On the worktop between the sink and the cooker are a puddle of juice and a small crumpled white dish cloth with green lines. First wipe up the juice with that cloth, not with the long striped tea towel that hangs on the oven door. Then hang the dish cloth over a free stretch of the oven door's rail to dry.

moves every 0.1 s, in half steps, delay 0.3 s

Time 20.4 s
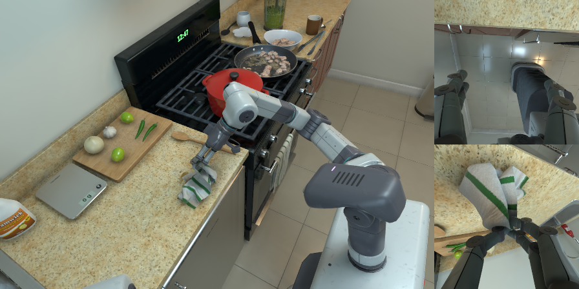C547 R474668397435574483491470405000t500499646i512511644m488507649e580680442 L459658274500600500551500586126t500575645i512426647m488426647e478642192

R543402500491500529500
R550404499491500532500
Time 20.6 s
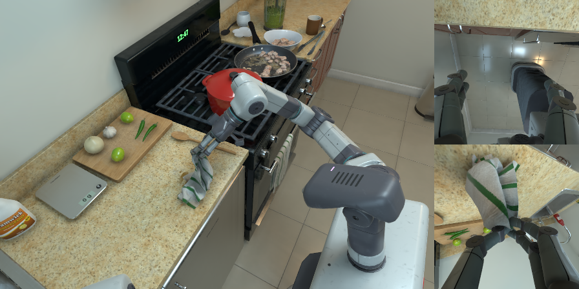C547 R476657397427565481495467406000t500499646i512511644m488507649e583678443 L459658274500600500551500586126t500575645i512426647m488426647e478642192

R554410498491500529500
R559412504493502528500
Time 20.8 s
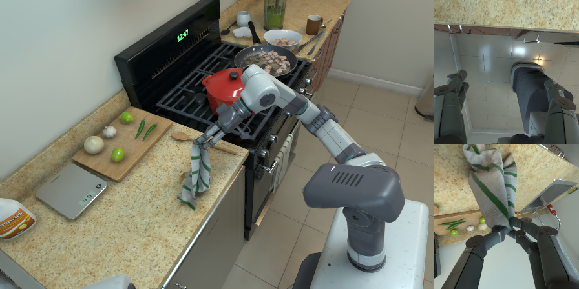C547 R480646397420556479499463407000t500499646i512511644m488507649e586676444 L459658274500600500551500586126t500575645i512426647m488426647e478642192

R560420508494502527500
R563436511496504522500
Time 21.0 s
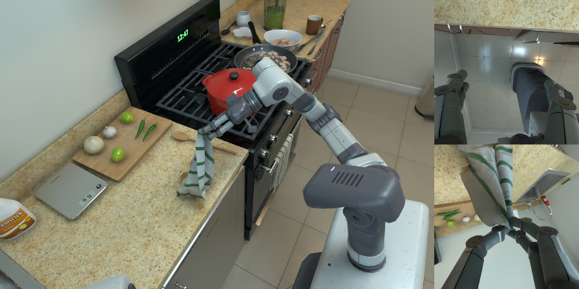C547 R486634397413544477504460409000t500499646i512511644m488507649e592675445 L459658274500600500551500586126t500575645i512426647m488426647e478642193

R565448520500506518500
R571460528502510514500
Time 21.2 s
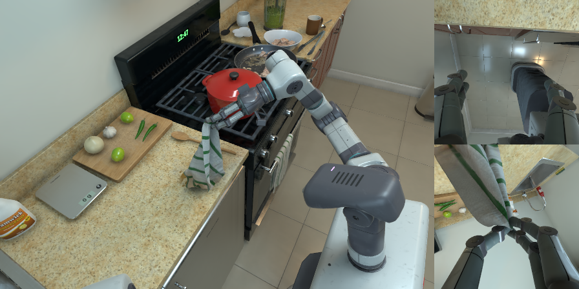C547 R491627398410537477506458409000t500499646i512511644m488507649e595675445 L459658274500600500551500586126t500575645i512426647m488426647e478642193

R573474534504512510500
R574488541507514507500e592504486
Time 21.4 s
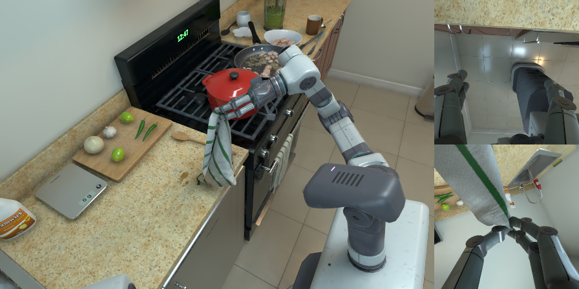C547 R498620399407529479508458410000t500499646i512511644m488507649e601675445 L459658274500600500551500586126t500575645i512426647m488426647e478642193

R576500547510516505500e570526483
R579510553513518499500t500513493i500497499m500483492e535550485
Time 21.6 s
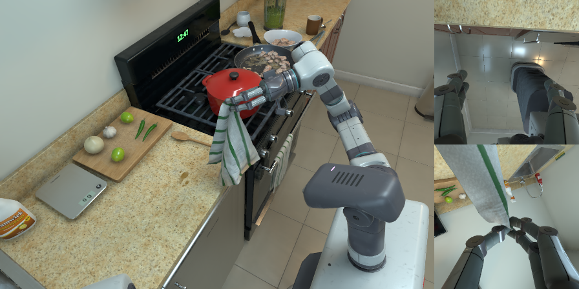C547 R505617403405525483506459409000t500499646i512511644m488507649e609674445 L459658274500600500551500586126t500575645i512426647m488426647e478642193

R581518559513520497500t500515491i500495498m500481491e504568486
R583520560512522495500t500518490i500493498m500479490e494570487
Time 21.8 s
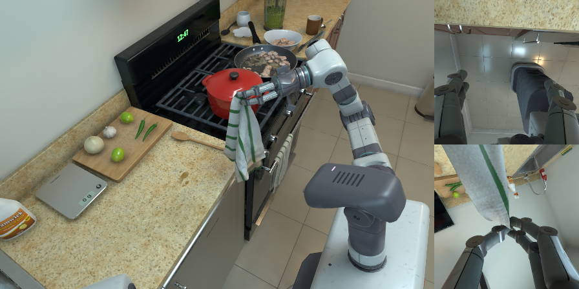C547 R515616409403523491500463407000t500499646i512511644m488507649e623676443 L459658274500600500551500586126t500575645i512426647m488426647e478642193

R587524565512522495500t500520488i500492497m500477489
R585524563514522495500t500522486i500490496m500475487
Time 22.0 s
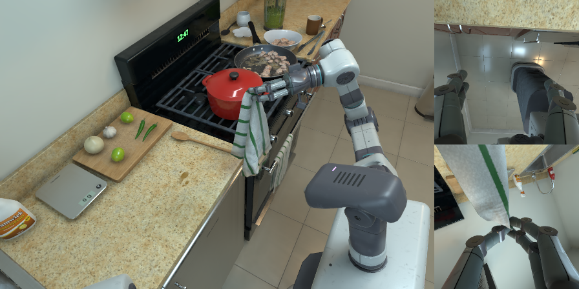C547 R522618414403523496495467406000t500499646i512511644m488507649e624680442 L459658274500600500551500586126t500575645i512426647m488426647e478642193

R585522563514522495500t500524484i500488495m500474486
R584522565512522495500
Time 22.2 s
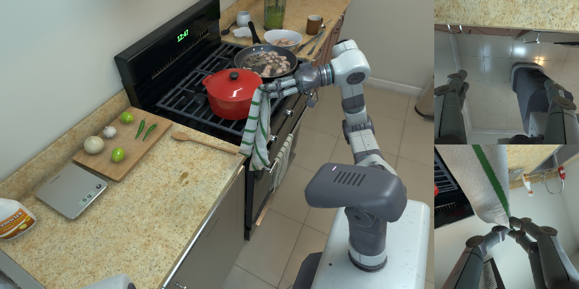C547 R531620421403525505487471405000t500499646i512511644m488507649e623687440 L459658274500600500551500586126t500575645i512426647m488426647e478642192

R578522567510522494500i500489495
R572522570507522493500
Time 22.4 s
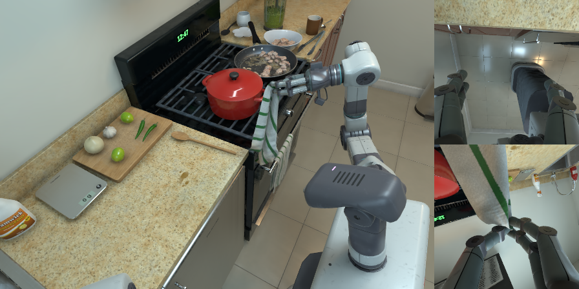C547 R542624430405525516478478405000t500499645i512510644m488507649e622697437 L459658274500600500551500586126t500575645i512426647m488426647e478642193

R572520572506522495500e528528478
R569520575506520495500e543522476
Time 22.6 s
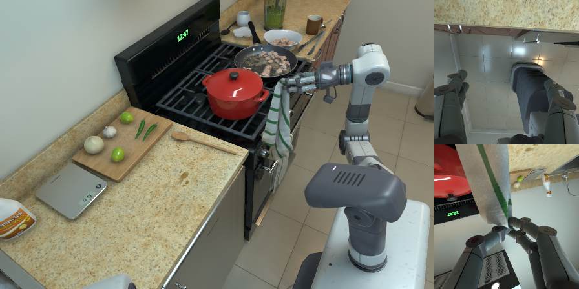C547 R550626437407526525470482406000t500499645i512510644m488507649e621702435 L459658274500600500551500586126t500575645i512426647m488426647e478642193

R567518579505520493500e535518480
R560518583500520494500t500522486i500491496m500475487e535512480
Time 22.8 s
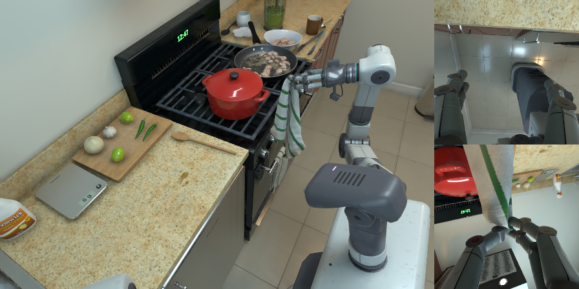C547 R556628443409527531464484408000t500499645i512510644m488507649e622703435 L459658274500600500551500586126t500575645i512426647m488426647e478642193

R556516584500518494500t500518489i500494497m500478489e532508482
R556516584499518496500t500521487i500492496m500476488
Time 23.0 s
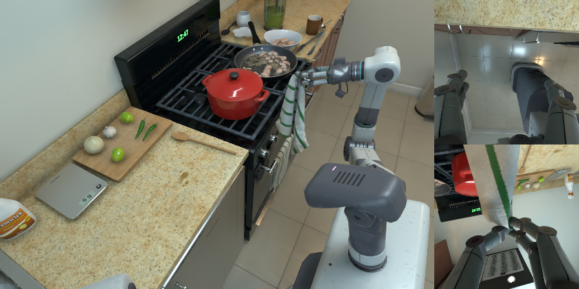C547 R564631452412528538458487410000t500499645i512510644m488507649e626706432 L459658274500600500551500586126t500575645i512426647m488426647e478642193

R557518589498520494500t500516491i500496498m500481491
R553516587498518494500t500513493i500498499m500483492
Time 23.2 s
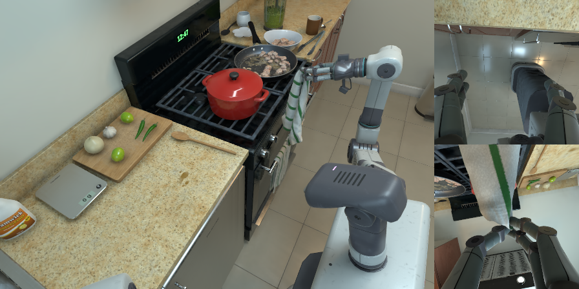C547 R570633461415530544451487414000t500499645i512510644m488507649e630707430 L459658274500600500551500586126t500575645i512426647m488426647e478642193

R553516587498518494500t500515491i500496498m500481491
R553516587498520494500t500517490i500494498m500479490
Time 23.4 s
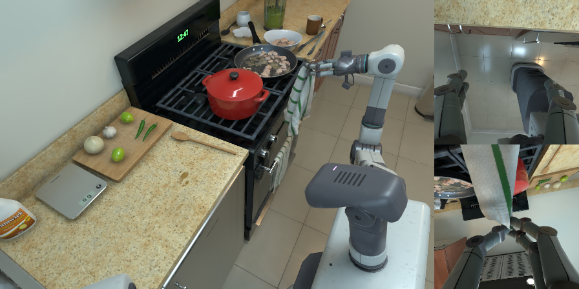C547 R577636473420532550444488418000t500499645i512511644m488507649e632708428 L459658274500600500551500586126t500575645i512426647m488426647e478642193

R553516587498520494500t500520488i500492497m500477489
R544514584499518496500t500517490i500494498m500479490
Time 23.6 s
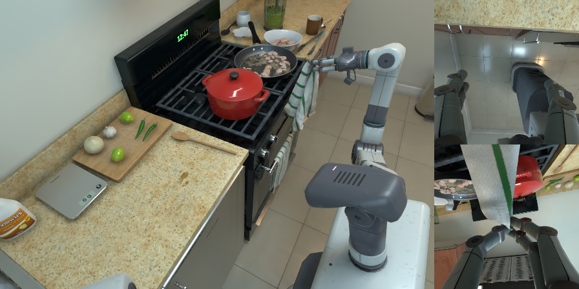C547 R583638483424534555439488422000t500499645i512511644m488507649e634708428 L459658274500600500551500586126t500575645i512426647m488426647e478642193

R537512582499516496500t500516491i500495498m500480490
R524512578499516496500t500517490i500494498m500479490
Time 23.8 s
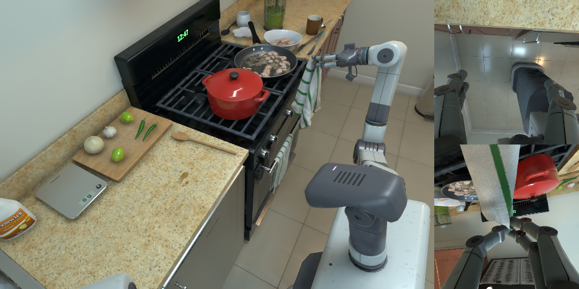C547 R588640491427536558434489425000t500499645i512511644m488507649e634707428 L459658274500600500551500586126t500575645i512426647m488426647e478642193

R511510573499516496500t500519488i500492497m500477489
R497510569499514496500t500522486i500490496m500475487
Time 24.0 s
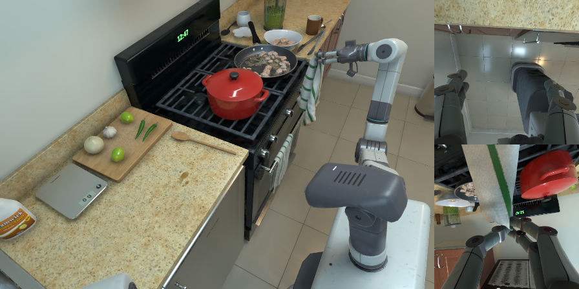C547 R592642500432538562430489430000t500499645i512511644m488507649e636706428 L459658274500600500551500586126t500575645i512426647m488426647e478642193

R488508564499514496500t500524484i500488495m500474486
R482508564500514497500
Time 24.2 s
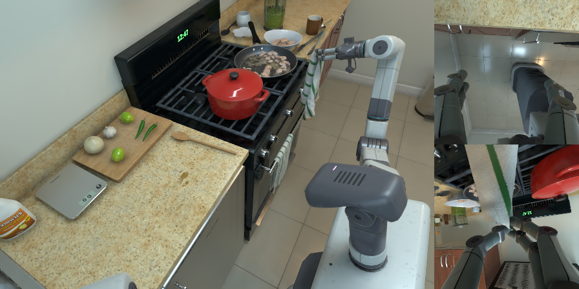C547 R594643509436539566426490434000t500499645i512511644m488507649e637704429 L459658274500600500551500586126t500575645i512426647m488426647e478642193

R480508565500512497500
R479508564500512497500i500489495
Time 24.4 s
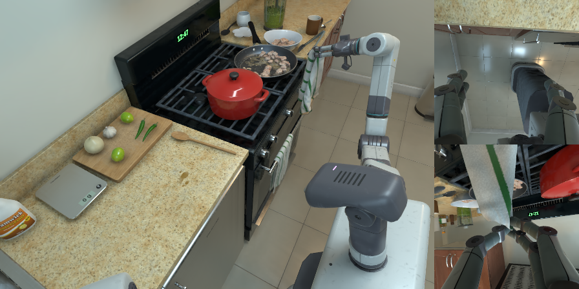C547 R593645519441542569422491438000t500499645i512510644m488507649e637700430 L459658274500600500551500586126t500575645i512426647m488426647e478642193

R482506558500512497500
R491502535
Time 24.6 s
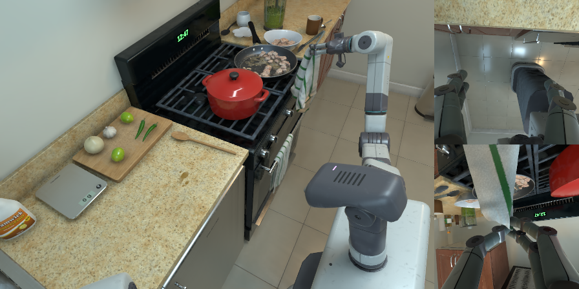C547 R592646524444542571420491441000t500499645i512510644m488507649e638699431 L459658274500600500551500586126t500575645i512426647m488426647e478642193

hold
Rt500521486i500491496m500475487
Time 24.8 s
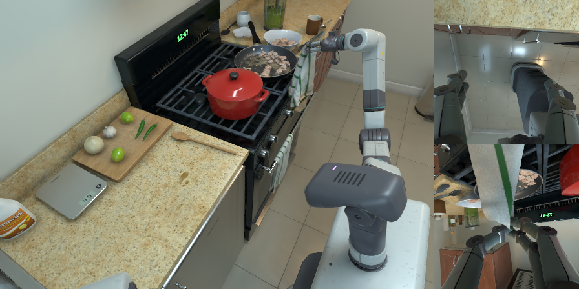C547 R589648532447543573417492445000t500499645i512510644m488507649e638696432 L459658274500600500551500586126t500575645i512426647m488426647e478642193

Rt500516491i500495498m500480490
Rt500511494i500499500m500484493
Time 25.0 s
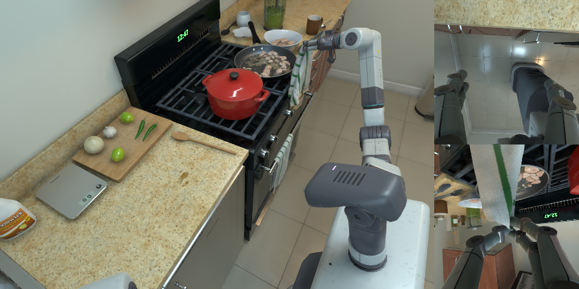C547 R589648535449544574416493446000t500499645i512510644m488507649e638693433 L459658274500600500551500586126t500575645i512426647m488426647e478642193

hold
R499496496
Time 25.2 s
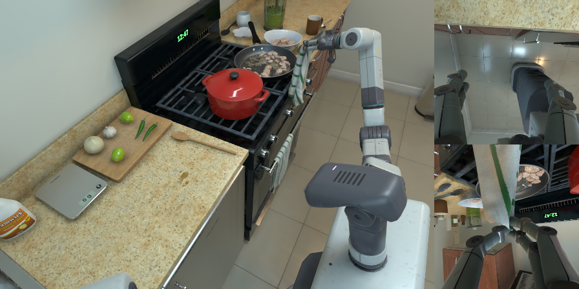C547 R589648535449543574416493446000t500499645i512510644m488507649e638694433 L459658274500600500551500586126t500575645i512426647m488426647e478642193

R498494494
hold
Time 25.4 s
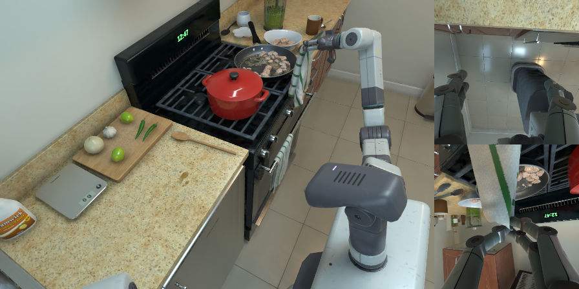C547 R589648535449543574416493446000t500499645i512511644m488507649e638694433 L459658274500600500551500586126t500575645i512426647m488426647e478642193

hold
hold
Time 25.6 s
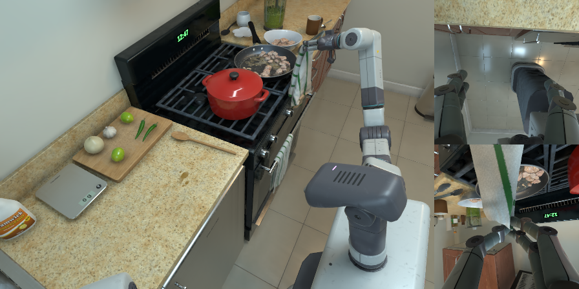C547 R589648535449543574416493446000t500499645i512511644m488507649e638694433 L459658274500600500551500586126t500575645i512426647m488426647e478642193

hold
hold
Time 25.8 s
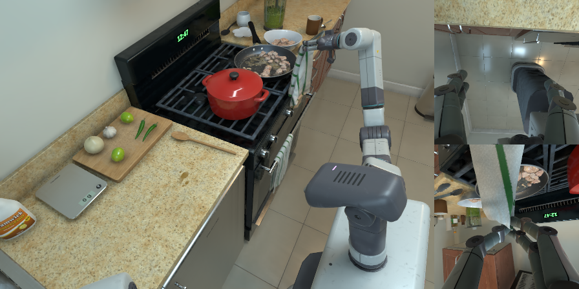C547 R588648535449543574416493446000t500499645i512511644m488507649e638694433 L459658274500600500551500586126t500575645i512426647m488426647e478642193

hold
hold
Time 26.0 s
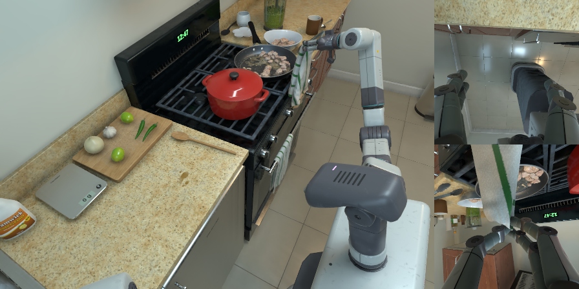C547 R588648535449543574416493446000t500499645i512511644m488507649e638694433 L459658274500600500551500586126t500575645i512426647m488426647e478642193

hold
hold
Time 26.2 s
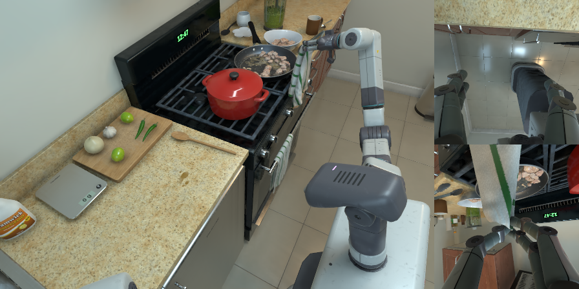C547 R588648535449543574416493446000t500499645i512511644m488507649e638694433 L459658274500600500551500586126t500575645i512426647m488426647e478642193

hold
hold
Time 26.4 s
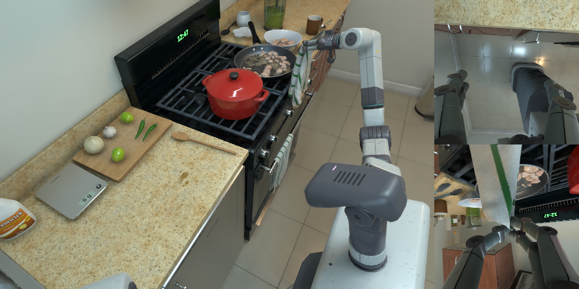C547 R588648535449543574416493446000t500499645i512511644m488507649e638694433 L459658274500600500551500586126t500575645i512426647m488426647e478642193

hold
hold
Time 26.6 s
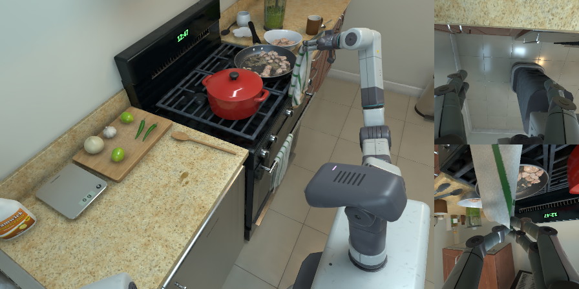C547 R588648535449543574416493446000t500499645i512511644m488507649e638694433 L459658274500600500551500586126t500575645i512426647m488426647e478642193

hold
hold
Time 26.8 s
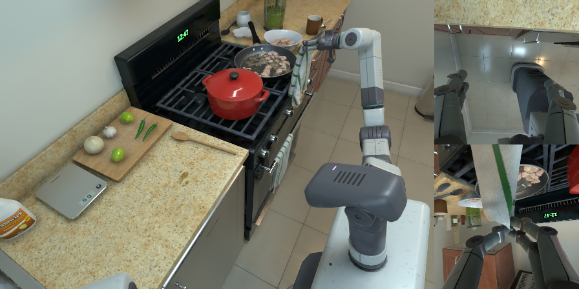C547 R588648535449543574416493446000t500499645i512511644m488507649e638694433 L459658274500600500551500586126t500575645i512426647m488426647e478642193

hold
hold
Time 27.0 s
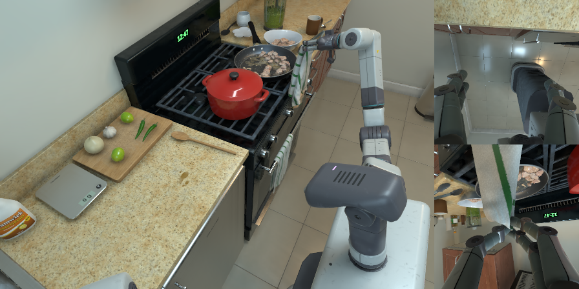C547 R588648535449543574416493446000t500499645i512511644m488507649e638694433 L459658274500600500551500586126t500575645i512426647m488426647e478642193

hold
R502502496
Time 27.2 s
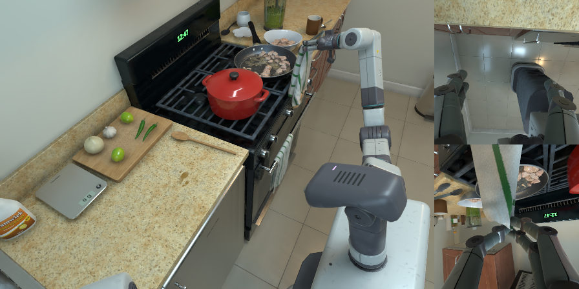C547 R588648535449543574416493446000t500499645i512511644m488507649e638694433 L459658274500600500551500586126t500575645i512426647m488426647e478642193

R504530496
R506562498499500499500
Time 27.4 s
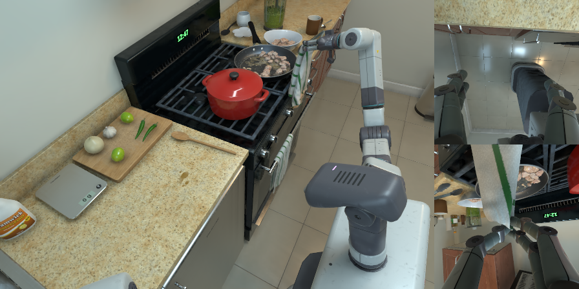C547 R588648535449543574416493446000t500499645i512511644m488507649e638694433 L459658274500600500551500586126t500575645i512426647m488426647e478642193

R507580499
R510582499
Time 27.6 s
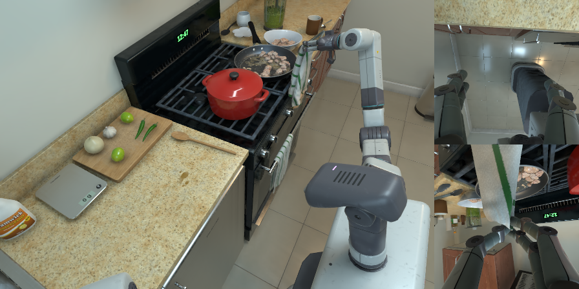C547 R589649534449543574416493446000t500499645i512511644m488507649e638694433 L459658274500600500551500586126t500575645i512426647m488426647e478642193

R509580498
R509580498
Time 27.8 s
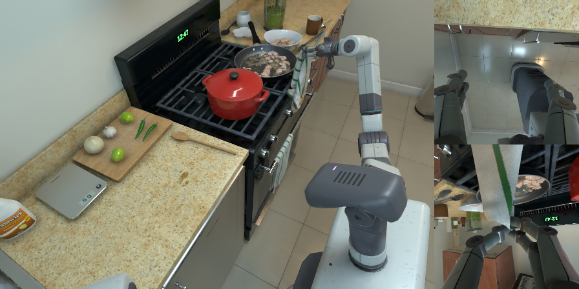C547 R589657534449544574416493446000t500499645i512511644m488507649e637699431 L459658274500600500551500586126t500575645i512426647m488426647e478642193

R509576498499500499500
R509578498e489546470
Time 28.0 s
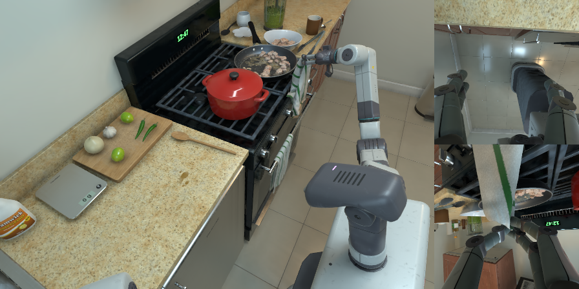C547 R590667535449544574416493446000t500499645i512511644m488507649e637705428 L459658274500600500551500586126t500575645i512426647m488426647e478642193

R510578496
R513580494
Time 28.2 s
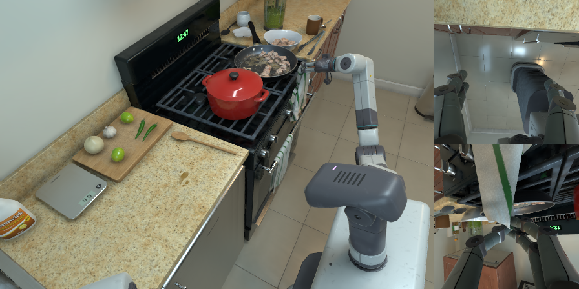C547 R591676535449544574416493446000t500499645i512511644m488507649e636711424 L459658274500600500551500586126t500575645i512426647m488426647e478642193

R516576491
R521574487
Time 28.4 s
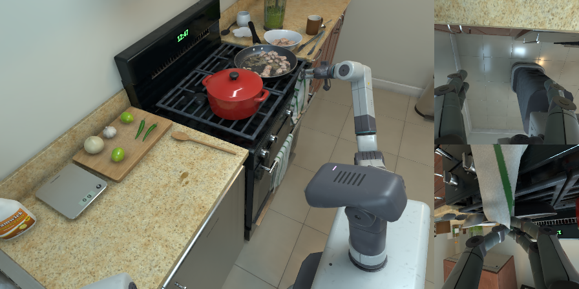C547 R592685535449545574416493446000t500499645i512511644m488507649e635716421 L459658274500600500551500586126t500575645i512426647m488426647e478642193

R524576484497500500500
R528570480
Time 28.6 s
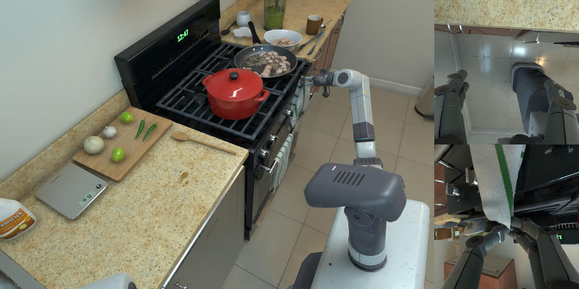C547 R593694534449545574416493446000t500499645i512511644m488507649e634721417 L459658274500600500551500586126t500575645i512426647m488426647e478642193

R541556474499500499500
R556542467
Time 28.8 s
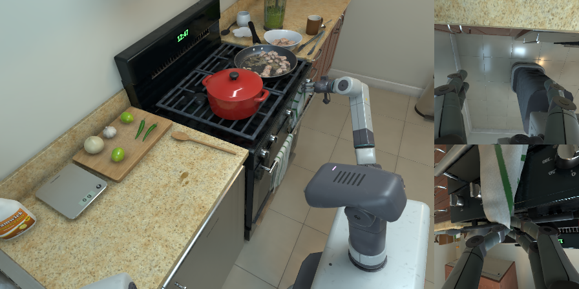C547 R596702533449545573416493446000t500499645i512511644m488507649e634725412 L459658274500600500551500586126t500575645i512426647m488426647e478642193

R568526459e511520458
R577522454499500499500e513518457
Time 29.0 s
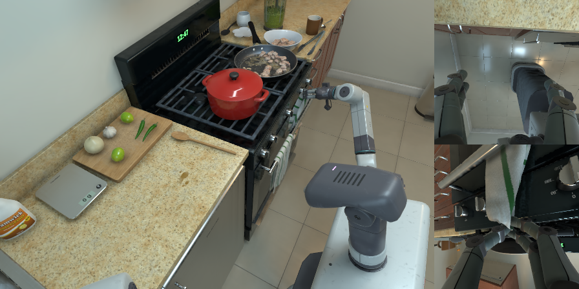C547 R599710531449546573416492446000t500499645i512511644m488507649e634729408 L459658274500600500551500586126t500575645i512426647m488426647e478642193

R575530455
R566544460499500499500
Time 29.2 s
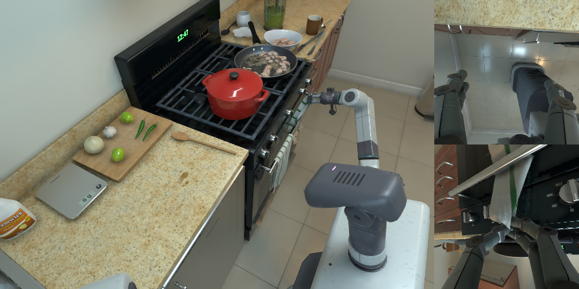C547 R605714527449546573416493446000t500499645i512511644m488507649e636731403 L459658274500600500551500586126t500575645i512426647m488426647e478642193

R557560465
R550568469497500500500
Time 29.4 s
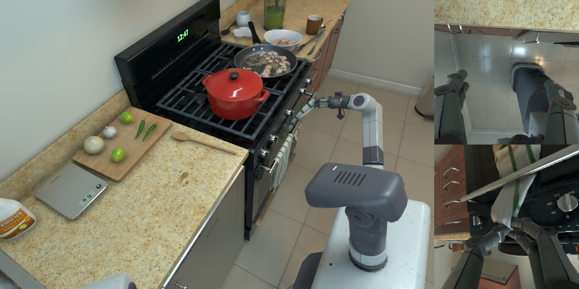C547 R614717522450546573416493446000t500499645i512511645m488507649e637734398 L459658274500600500551500586126t500575645i512426647m488426647e478642193

R543580476e489520464
R531582483e482520471
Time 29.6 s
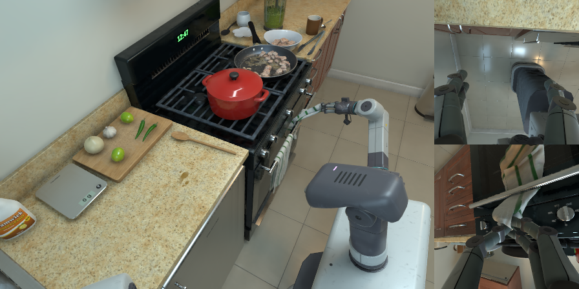C547 R621723518450547573416493446000t500499645i512511645m488507649e639735393 L459658274500600500551500586126t500575645i512426647m488426647e478642193

R516588488499500499500e480518475
R507590493e478514482
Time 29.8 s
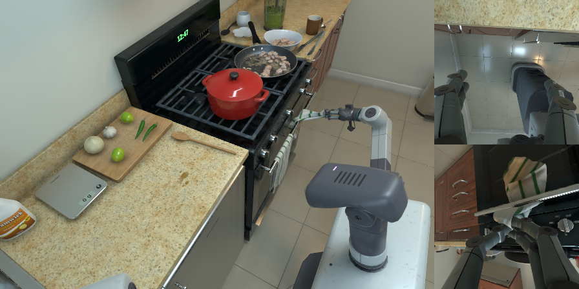C547 R626731515450548572416493446000t500499645i512512645m488507649e639737388 L459658274500600500551500586126t500575645i512426647m488426647e478642193

R499586501e476512491
R488580505e476510497
